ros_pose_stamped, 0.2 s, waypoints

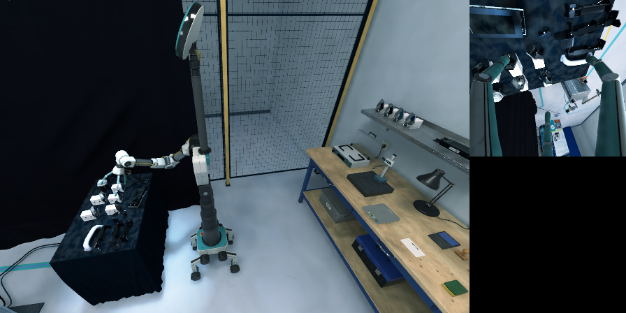R 723 -151 1085, 45 16 -88, 52 75 41, 175, tips 0 -96 200, 83 48 200, -83 48 200. Base. Camera -38 1108 2209, -14 -79 -59, -98 17 0
pose: {position: {x: 0.7227, y: -0.1506, z: 1.0852}, orientation: {x: 0.319, y: 0.915, z: 0.154, w: 0.194}}
gripper: {position: 0.1749}
thumb: {thumb_x: 0.0000, thumb_y: -0.0962, thumb_z: 0.1996}
index: {index_x: 0.0832, index_y: 0.0480, index_z: 0.1996}
middle: {middle_x: -0.0832, middle_y: 0.0480, middle_z: 0.1996}
base: {forward: 0.0000, left: 0.0000, turn_left: 0.000}

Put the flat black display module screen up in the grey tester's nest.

pose: {position: {x: 0.7034, y: -0.2134, z: 1.0192}, orientation: {x: 0.494, y: 0.842, z: 0.149, w: 0.158}}
index: {index_x: 0.0832, index_y: 0.0479, index_z: 0.1996}
middle: {middle_x: -0.0832, middle_y: 0.0479, middle_z: 0.1996}
